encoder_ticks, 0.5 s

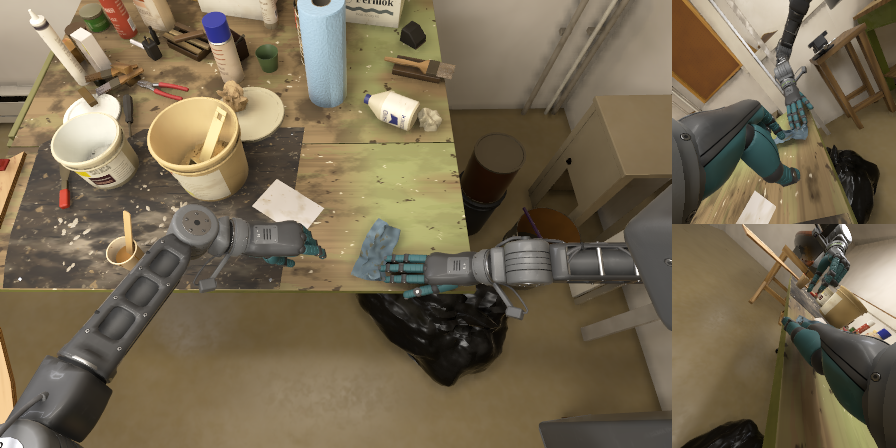R joints 58 44 -93 118 45 -32 9, 393 15 768, 14 17 -98, 25 95 20, 29, tips 56 104 74, 27 143 97, 4 154 101, -17 145 97. L joints 67 77 -84 103 143 -59 -92, 443 260 878, 4 -37 -93, 4 93 -36, 35, tips 15 -12 125, 15 -80 126, 6 -44 73, -10 -41 65. Torso joints 360. Base. Camera 145 215 1587, 46 -3 -89, -13 -99 -4
2708,2549,993,3396,2562,1685,2151,29,56,104,74,27,143,97,4,154,101,-17,145,97,2812,2921,1091,3223,3671,1382,1000,35,15,-12,125,15,-80,126,6,-44,73,-10,-41,65,360,0,0,2048

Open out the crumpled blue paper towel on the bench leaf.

2718,2534,980,3385,2575,1637,2153,14,56,105,74,27,139,101,6,129,122,-17,145,97,2700,2871,1100,3205,3884,1417,827,21,15,-21,124,15,-70,125,6,-43,74,-10,-41,66,359,0,0,2048
